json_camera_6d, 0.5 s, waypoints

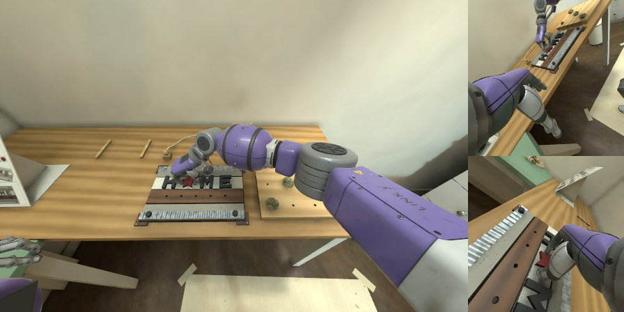R -173 98 582, -1 69 73, -100 -1 0, 22, tips 15 20 124, 15 72 125, 7 44 68, -11 42 60. L -458 248 305, 0 69 73, -50 63 -59, 93, tips 15 8 124, 21 -98 127, 4 -102 125, -12 -103 122. Base. Head 0 47. Camera 500, 0 -69 -73
{"right": {"position": [-0.173, 0.098, 0.582], "rotation": [-0.007, 0.728, -0.685, -1.000, -0.011, -0.002], "gripper": 0.022, "thumb": [0.015, 0.020, 0.124], "index": [0.015, 0.072, 0.125], "middle": [0.007, 0.044, 0.068], "ring": [-0.011, 0.042, 0.060]}, "left": {"position": [-0.458, 0.248, 0.305], "rotation": [0.864, 0.366, -0.347, -0.504, 0.628, -0.593], "gripper": 0.093, "thumb": [0.015, 0.008, 0.124], "index": [0.021, -0.098, 0.127], "middle": [0.004, -0.102, 0.125], "ring": [-0.012, -0.103, 0.122]}, "base": [0.000, 0.000, 0.000], "head": [0.000, 0.816]}

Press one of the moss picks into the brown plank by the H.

{"right": {"position": [-0.173, 0.071, 0.553], "rotation": [-0.007, 0.728, -0.685, -1.000, -0.012, -0.002], "gripper": 0.015, "thumb": [0.015, 0.024, 0.123], "index": [0.015, 0.068, 0.125], "middle": [0.006, 0.044, 0.074], "ring": [-0.010, 0.041, 0.066]}, "left": {"position": [-0.458, 0.248, 0.305], "rotation": [0.864, 0.366, -0.347, -0.504, 0.628, -0.593], "gripper": 0.094, "thumb": [0.015, 0.009, 0.124], "index": [0.021, -0.101, 0.126], "middle": [0.004, -0.103, 0.125], "ring": [-0.013, -0.103, 0.122]}, "base": [0.000, 0.000, 0.000], "head": [0.000, 0.817]}
